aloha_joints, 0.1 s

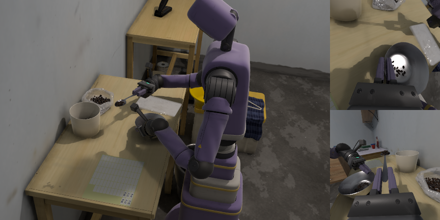R joints 15 28 -11 76 -46 70 -103, 382 -111 86, 33 93 17, 94 -33 0, 13. L joints 7 38 -34 123 -147 46 12, 335 43 24, 54 -58 -61, -61 -77 19, 5. Torso joints 305. Camera 91 1166 951, 10 -80 -59, -98 -18 7
[0.123, 0.656, -0.594, 2.155, -2.568, 0.811, 0.206, 0.08, 0.264, 0.497, -0.185, 1.330, -0.807, 1.226, -1.803, 0.18, 0.305]

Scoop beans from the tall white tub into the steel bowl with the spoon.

[0.122, 0.652, -0.596, 2.154, -2.577, 0.812, 0.205, 0.07, 0.238, 0.573, -0.192, 1.283, -0.760, 1.443, -1.826, 0.14, 0.304]
